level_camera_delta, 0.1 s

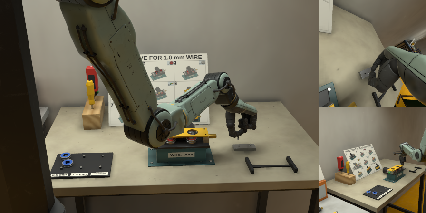R 282 641 1138, 9 99 -11, 79 0 62, 0, tips 22 43 129, 25 64 132, 8 53 79, -13 50 71. Base. Camera 699, 0 42 91, 100 1 0

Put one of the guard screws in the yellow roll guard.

R472465489500500500500t501505498i501495497m500500499r500501498 B500500500
